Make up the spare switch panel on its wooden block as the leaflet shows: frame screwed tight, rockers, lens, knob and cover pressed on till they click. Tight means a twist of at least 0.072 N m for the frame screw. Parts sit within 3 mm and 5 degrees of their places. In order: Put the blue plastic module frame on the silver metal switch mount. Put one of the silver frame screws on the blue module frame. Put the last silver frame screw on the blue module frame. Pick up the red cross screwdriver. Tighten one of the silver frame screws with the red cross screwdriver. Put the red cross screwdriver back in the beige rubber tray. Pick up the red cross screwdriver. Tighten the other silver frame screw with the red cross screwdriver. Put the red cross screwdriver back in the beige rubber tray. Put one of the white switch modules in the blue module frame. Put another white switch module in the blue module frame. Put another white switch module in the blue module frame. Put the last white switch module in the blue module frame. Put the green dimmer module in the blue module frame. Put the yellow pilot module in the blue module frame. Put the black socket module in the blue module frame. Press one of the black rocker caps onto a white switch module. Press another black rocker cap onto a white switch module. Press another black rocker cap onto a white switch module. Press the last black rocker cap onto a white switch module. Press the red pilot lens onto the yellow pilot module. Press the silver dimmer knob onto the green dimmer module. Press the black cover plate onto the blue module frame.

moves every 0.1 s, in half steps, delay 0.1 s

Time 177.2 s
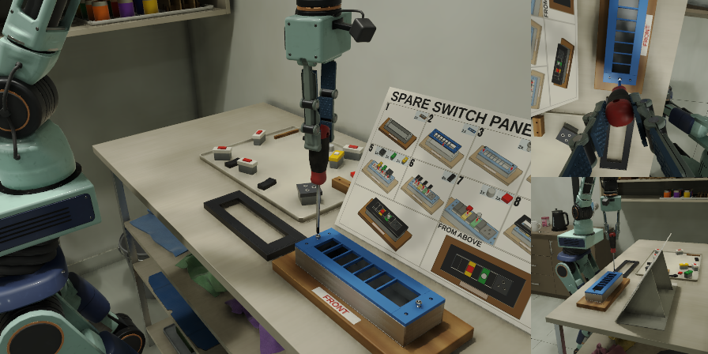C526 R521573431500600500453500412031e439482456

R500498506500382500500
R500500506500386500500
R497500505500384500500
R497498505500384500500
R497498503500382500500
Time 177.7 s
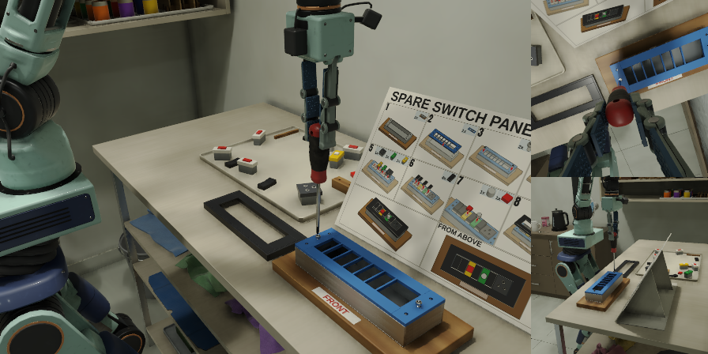C526 R521573433500600500555500417031e438482452

R495500504500384500500
R494500502500384500500
R494500500500386500500
R494500500500384500500
R496500499500392500500
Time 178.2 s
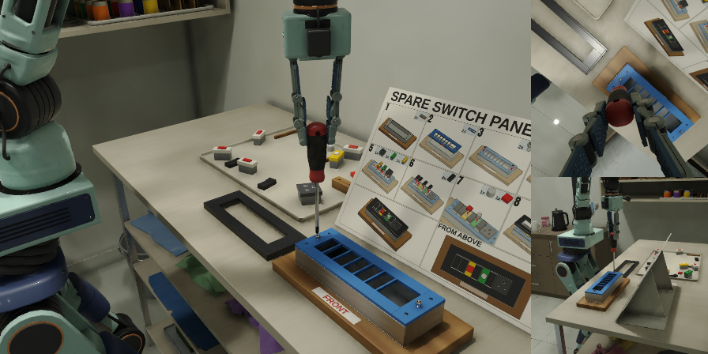C526 R520573434500600500599500512031e436481447

R498498501500432500500
R498498501500476500500
hold
R500500500
hold
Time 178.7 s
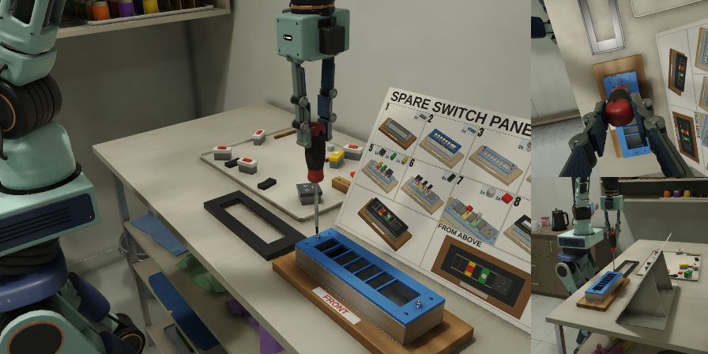C526 R519573434500600500580500560031e435481445

R502502499
R502504499
R502508499
R500512500
hold
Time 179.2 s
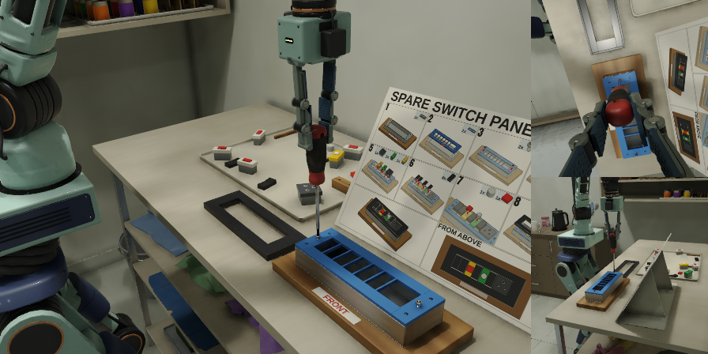C526 R520575433500600500580500559031e436481445

hold
hold
R502504499502548499500
R504504501502596499500
R507506502500616500500
R507506502501616502500
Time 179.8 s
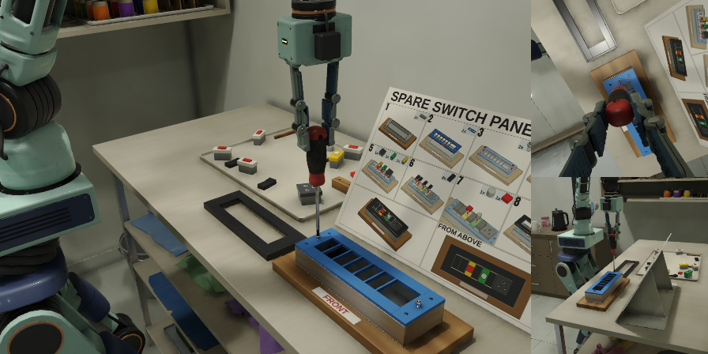C526 R520575433500600500596500528031e436481447

R506506498500618500500
R506506498502618499500
R505506496502618499500
R505506496500616500500
R503506497500618500500
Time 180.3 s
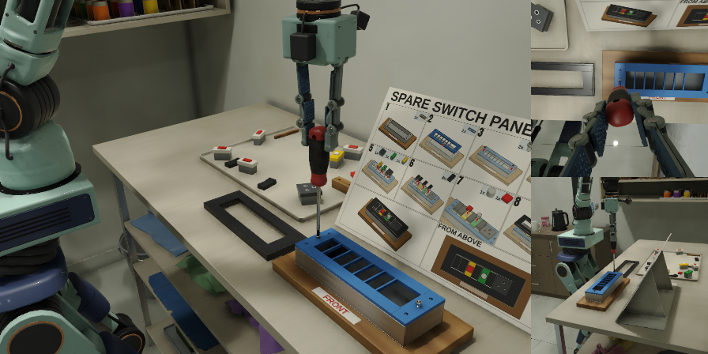C526 R522575433500600500570500429031e439482451

R501506497500620500500
R501506496500618500500
R499506496500618500500
R499506496502616499500
R497508497500618500500
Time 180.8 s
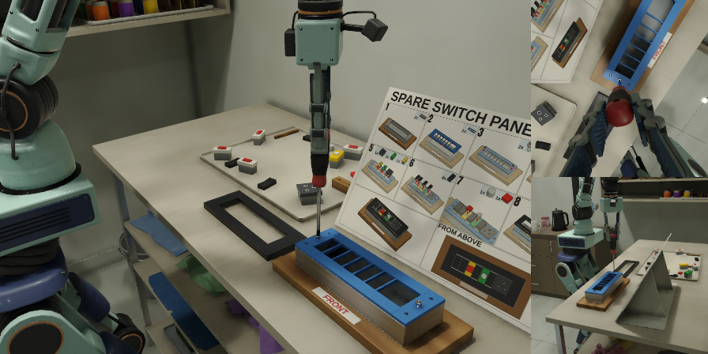C526 R522575431500600500469500405031e440483456

R497508499500618500500
R496508499500616500500
R496508501500618500500
R494508502500618500500
R495508504500616500500
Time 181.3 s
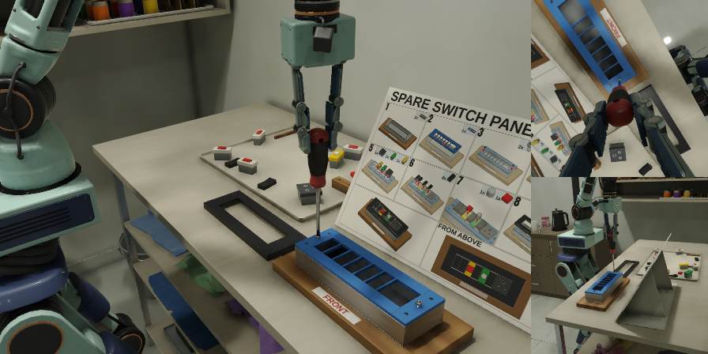C526 R520575430500600500401500484031e441483461

R495508504500616500500
R497510505501618502500
R498508507501610502500
R498500507500568500500
R499494504500518500500
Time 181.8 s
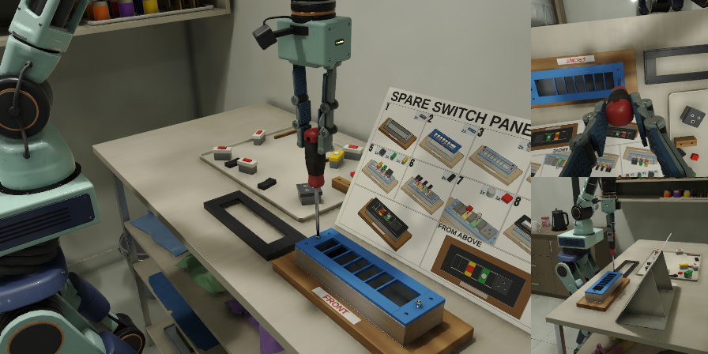C526 R519574431500600500439500579031e442485467

R502492499502458499500
R503494495502408499500
R504498492502386499500
R505498496500384500500
R506498498499386498500
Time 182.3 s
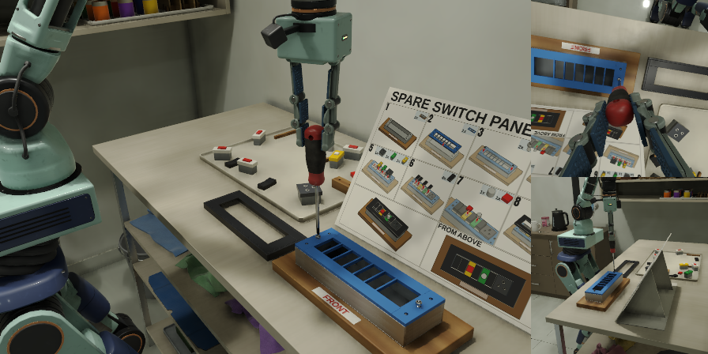C526 R520573431500600501410500543031e441484464

R506498500499386498500
R504498501499384498500
R505500503500382500500
R503500503500384500500
R505500503500386500500
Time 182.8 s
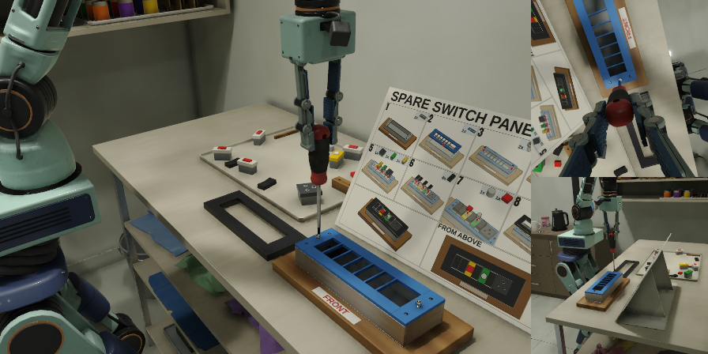C526 R521573431500600500420500440031e440483458

R503498503500384500500
R501498504500382500500
R500498506500386500500
R500500506502384499500
R499500504500384500500
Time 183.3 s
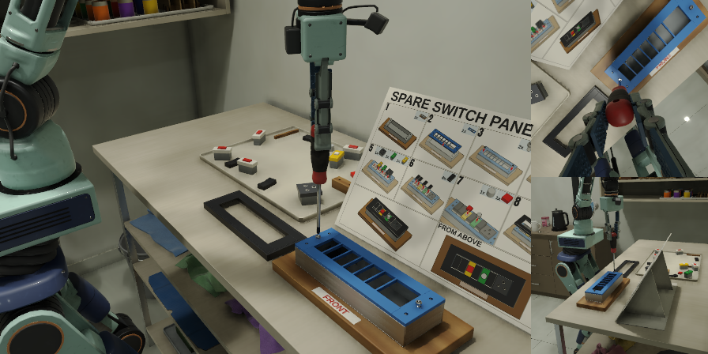C526 R522573432500600500515500401031e439482453

R497500505499384498500
R495498504499384498500
R494498502500384500500
R496500501500384500500
R496500501500384500500
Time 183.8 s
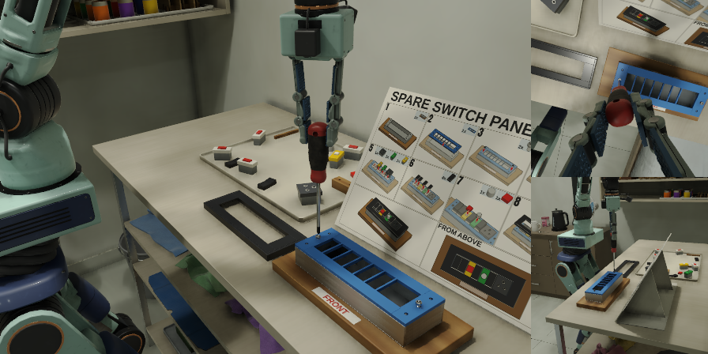C526 R521573433500600500595500468031e437481449

R494500500500384500500
R493500498500392500500
R497498499500432500500
R500498500500476500500
hold
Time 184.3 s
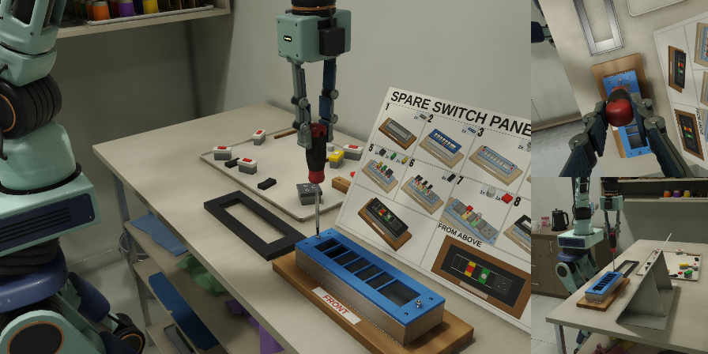C526 R520573433500600500582500558031e435481445

hold
R500502500
R500506500
R500510500
R498510501
R498508501
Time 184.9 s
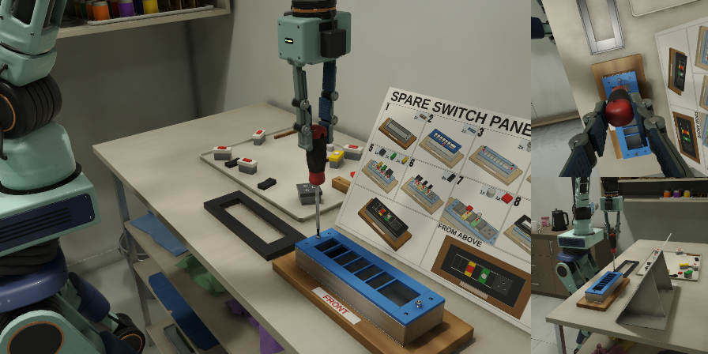C526 R520575433500600500581500559031e436481445

hold
hold
R503506501500548500500
R505506503500596500500
R507506502500616500500
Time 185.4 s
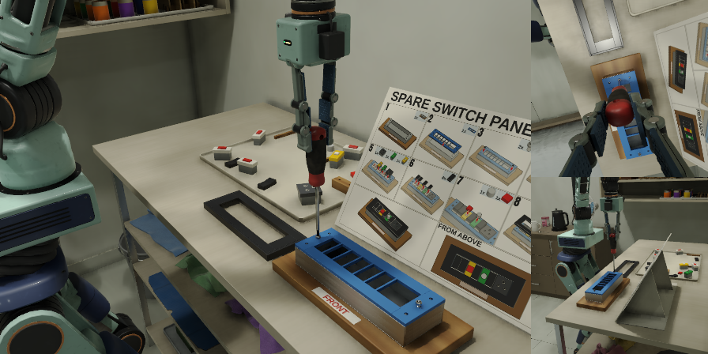C526 R520575433500600500588500548031e436481446

R506506500501616502500
R506506498502616499500
R506506498502618499500
R506506498500618500500
R506506498500618500500
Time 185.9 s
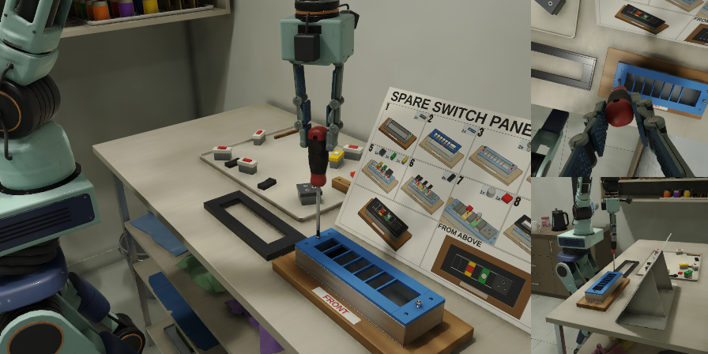C526 R521575433500600500584500445031e438482450

R503506497502618499500
R501506496502616499500
R501508496502618499500
R499508496500618500500
R499508498500618500500
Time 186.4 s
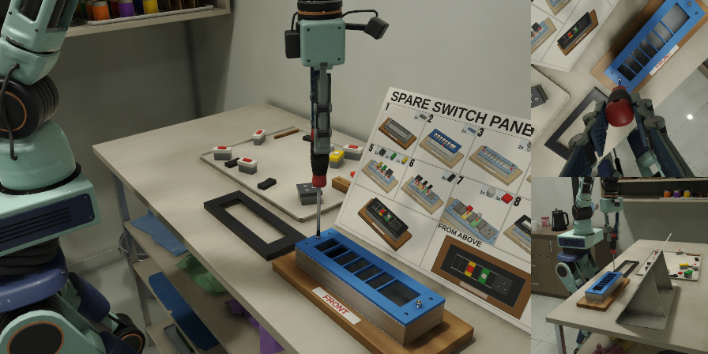C526 R522575431500600500490500401031e440483455

R497508499500616500500
R497508499500618500500
R496508499502618499500
R496508499502616499500
R494510502500618500500
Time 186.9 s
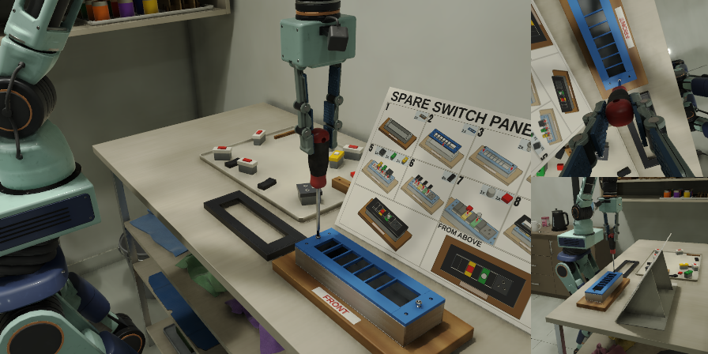C526 R521575430500600500407500463031e441483460

R496510506500618500500
R496510506500618500500
R497510505501618502500
R498508507501612502500
R499502504500568500500
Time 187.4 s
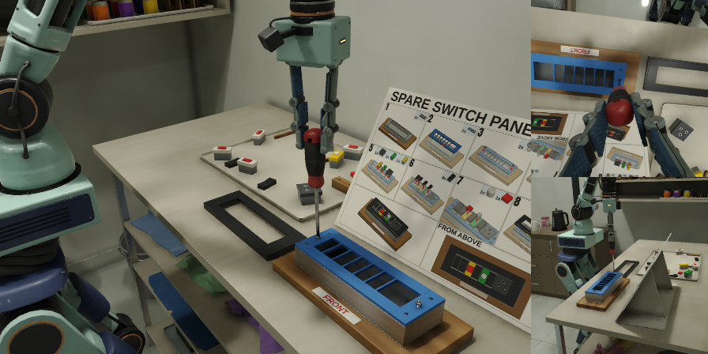C526 R519575431500600500425500566031e441484466

R499494503500518500500
R502492499502456499500
R503494497502408499500
R504498494500388500500
R505498496500386500500
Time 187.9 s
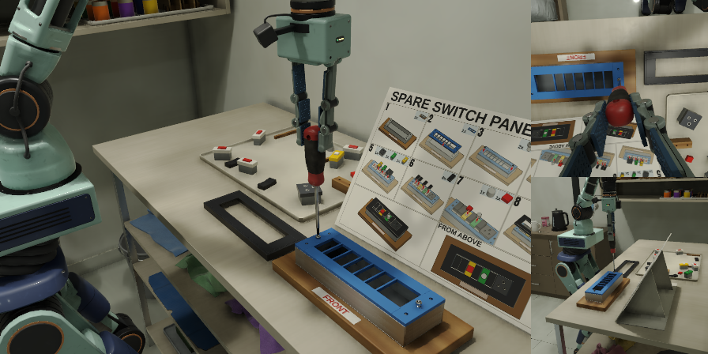C526 R519574431500600500421500562031e441484466

R506498498499384498500
R506498498499384498500
R504500501500386500500
R505500503500384500500
R505500503500382500500
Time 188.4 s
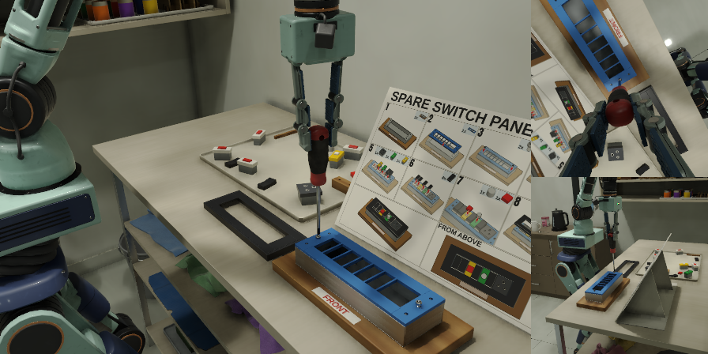C526 R521574431500600500408500460031e440483459

R503498503502382499500
R503498503502384499500
R501498504499386498500
R502500506499386498500
R500500506500384500500
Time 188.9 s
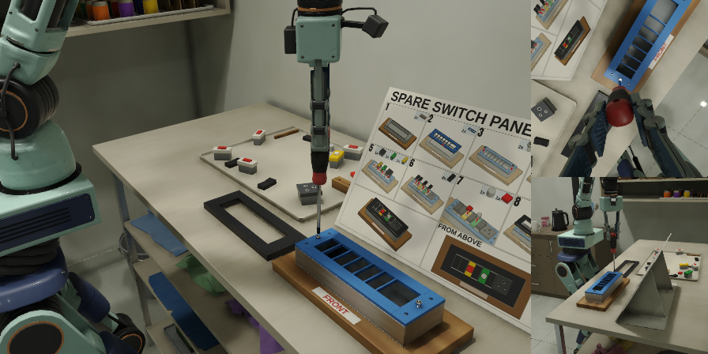C526 R522573432500600500494500400031e439482454

R499500504500384500500
R497498505499384498500
R495498504499384498500
R495500504500382500500
R494500502500384500500
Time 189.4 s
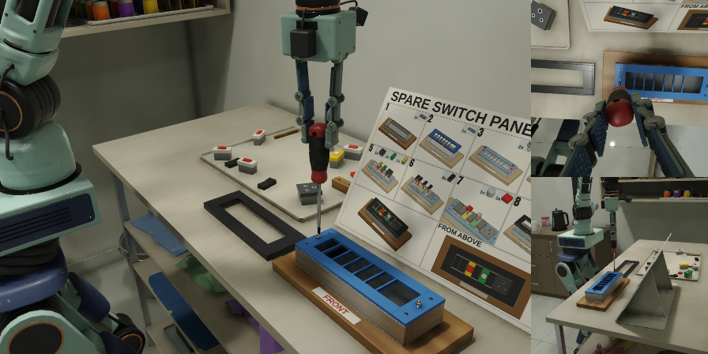C526 R521573433500600500586500448031e437481450

R494500502500386500500
R494498500499384498500
R495500497500390500500
R497500499500432500500
R500500500500474500500
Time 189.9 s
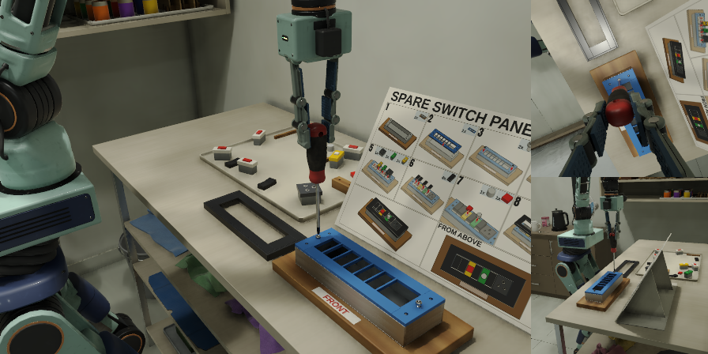C526 R520574433500600500587500550031e435481446

hold
hold
R500502500
R500504500
R497508499
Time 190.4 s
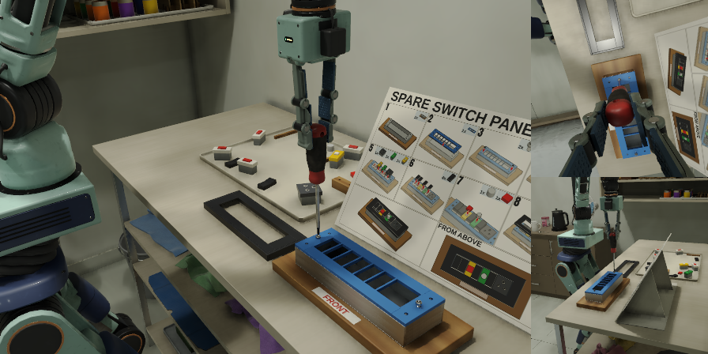C526 R520574433500600500580500559031e435481445

R497512499
R500508500
hold
hold
R503504501500548500500
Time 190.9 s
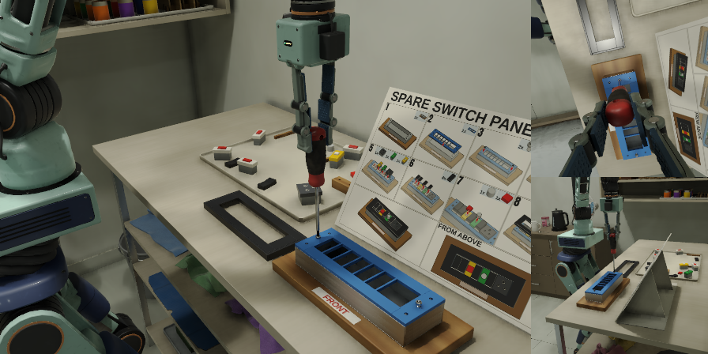C526 R520575433500600500581500559031e436481445

R504504501500596500500
R507506502500614500500
R506506500500618500500
R506506498500618500500
R506506498500616500500
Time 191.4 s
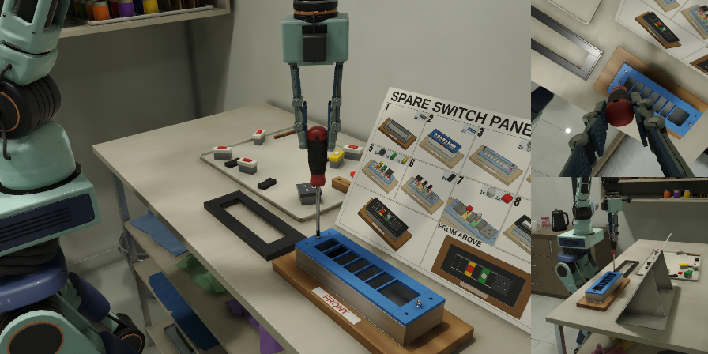C526 R521575433500600500597500475031e437481449

R506506498500618500500
R505506496500620500500
R504506494500618500500
R503506495500618500500
R501506496500618500500
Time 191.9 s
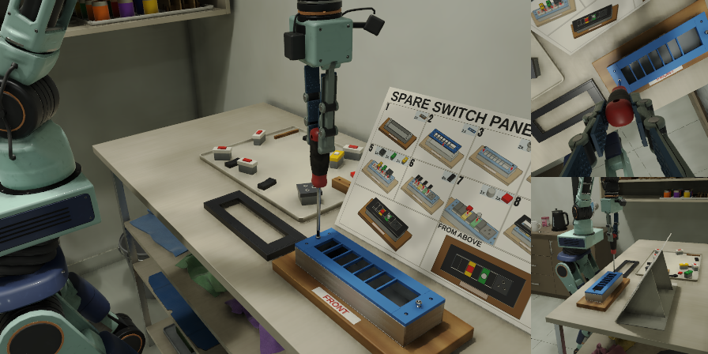C526 R522575432500600500523500403031e439482453

R499506496500618500500
R499506496500618500500
R497508497500616500500
R495508497500618500500
R496508499500618500500
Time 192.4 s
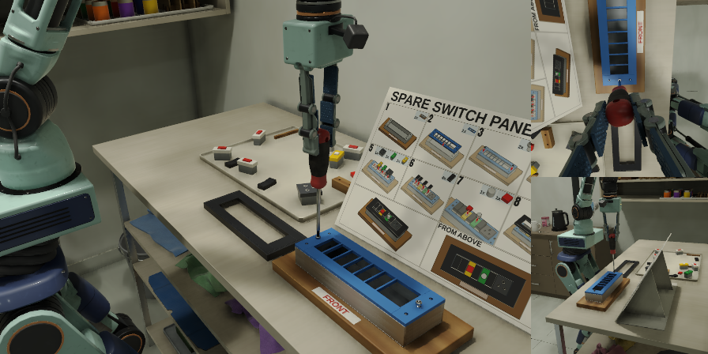C526 R521575431500600500424500435031e440483458

R496508501500618500500
R497508503500618500500
R497508503500618500500
R497508503500620500500e509508533
R497510505500618500500
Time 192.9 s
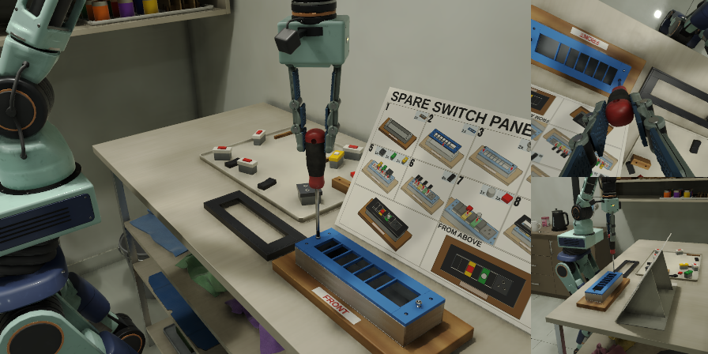C526 R520575430500600500407500538031e441484463

R498508507500610500500
R499500504500568500500
R501494502500518500500
R502492499500456500500
R503494497500408500500
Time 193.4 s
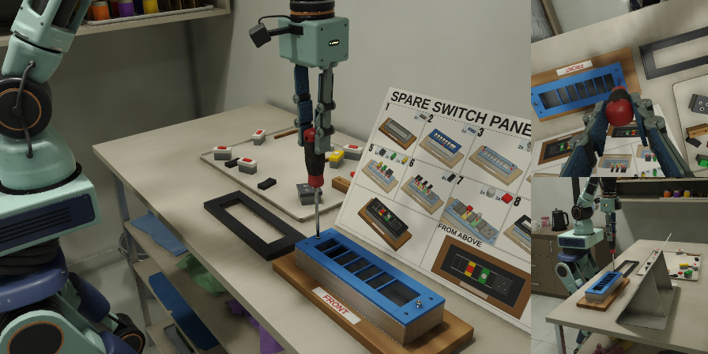C526 R519574431500600500442500582031e442485469

R504498494500388500500
R505498496502386499500
R506498498502384499500
R506498498499384498500
R506498500499386498500
